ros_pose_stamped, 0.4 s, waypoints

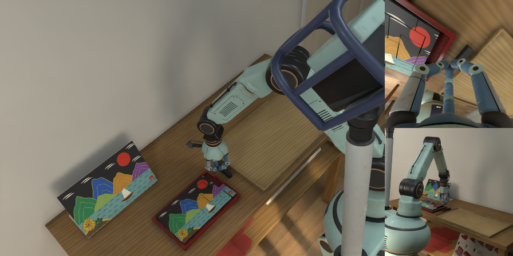R 446 186 67, 0 -1 -100, 4 -100 1, 6, tips 0 -10 147, 10 6 147, -9 6 147. Base. Camera -226 748 1221, 56 -40 -73, -69 -71 -13
pose: {position: {x: 0.4460, y: 0.1856, z: 0.0671}, orientation: {x: 1.000, y: 0.019, z: 0.000, w: 0.003}}
gripper: {position: 0.0059}
thumb: {thumb_x: 0.0000, thumb_y: -0.0100, thumb_z: 0.1470}
index: {index_x: 0.0104, index_y: 0.0061, index_z: 0.1468}
middle: {middle_x: -0.0093, middle_y: 0.0056, middle_z: 0.1469}
base: {forward: 0.0000, left: 0.0000, turn_left: 0.000}

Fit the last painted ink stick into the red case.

pose: {position: {x: 0.4470, y: 0.1784, z: 0.0665}, orientation: {x: 0.996, y: 0.092, z: 0.000, w: 0.003}}
gripper: {position: 0.0401}
thumb: {thumb_x: 0.0000, thumb_y: -0.0309, thumb_z: 0.1469}
index: {index_x: 0.0303, index_y: 0.0179, index_z: 0.1470}
middle: {middle_x: -0.0306, middle_y: 0.0179, middle_z: 0.1472}
base: {forward: 0.0000, left: 0.0001, turn_left: 0.000}
